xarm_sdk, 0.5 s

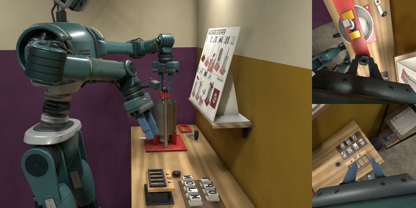R 392 -266 1026, 41 -10 -91, -23 -97 0, 40. L 400 227 1087, -1 -1 -100, 93 -37 -1, 28. Base. Camera 504 -1284 1326, -10 98 -20, 100 9 -1
right.set_servo_cartesian([392.0, -266.1, 1025.6, -179.9, -25.1, -13.4])
right.set_gripper_position(312)
left.set_servo_cartesian([399.9, 226.9, 1086.7, -179.7, 0.5, 68.3])
left.set_gripper_position(215)
base.move(0.0, 0.0, 0.0)

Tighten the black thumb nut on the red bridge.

left.set_servo_cartesian([399.8, 227.0, 1086.6, -179.7, 0.5, 23.3])
left.set_gripper_position(192)
